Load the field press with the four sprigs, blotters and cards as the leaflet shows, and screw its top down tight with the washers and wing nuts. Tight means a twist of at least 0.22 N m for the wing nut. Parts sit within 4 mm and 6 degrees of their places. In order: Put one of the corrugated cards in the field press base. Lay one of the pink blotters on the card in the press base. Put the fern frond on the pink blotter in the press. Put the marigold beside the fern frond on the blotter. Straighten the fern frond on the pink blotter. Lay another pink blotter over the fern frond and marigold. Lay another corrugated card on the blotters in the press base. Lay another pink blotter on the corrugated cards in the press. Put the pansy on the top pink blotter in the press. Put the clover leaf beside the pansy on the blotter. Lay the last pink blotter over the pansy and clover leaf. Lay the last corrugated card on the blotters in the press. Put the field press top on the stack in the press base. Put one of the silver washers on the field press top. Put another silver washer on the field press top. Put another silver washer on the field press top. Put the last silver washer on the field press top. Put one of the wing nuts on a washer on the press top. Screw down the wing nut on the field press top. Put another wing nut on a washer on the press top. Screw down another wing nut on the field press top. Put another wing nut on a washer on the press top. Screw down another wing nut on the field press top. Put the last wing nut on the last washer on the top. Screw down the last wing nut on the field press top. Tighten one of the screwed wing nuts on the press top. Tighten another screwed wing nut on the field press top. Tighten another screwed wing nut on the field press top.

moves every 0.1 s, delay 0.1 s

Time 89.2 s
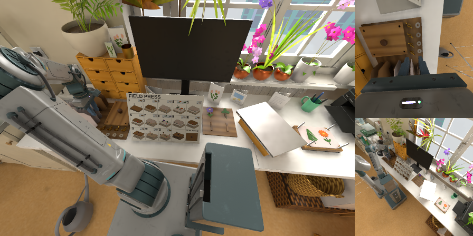C553 R388643369503600500489500401024e418540302 E420553

R430504516
R433504517
R446503514501499500500
R462502511
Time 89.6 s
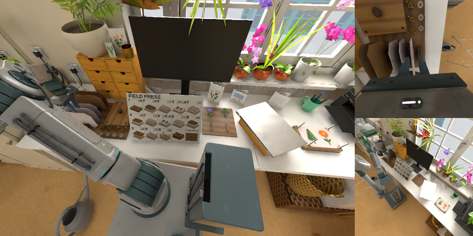C553 R359645376502600500490500400024e404556309 E420553

R480500506
R493500503500500501500
hold
hold
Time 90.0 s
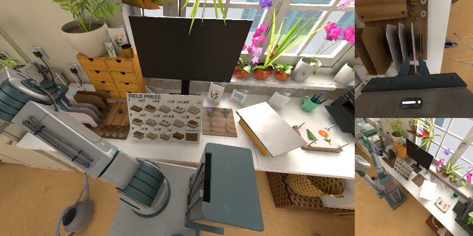C553 R348646379503600500491501400024e400565313 E420553

hold
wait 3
R501499500
hold
hold
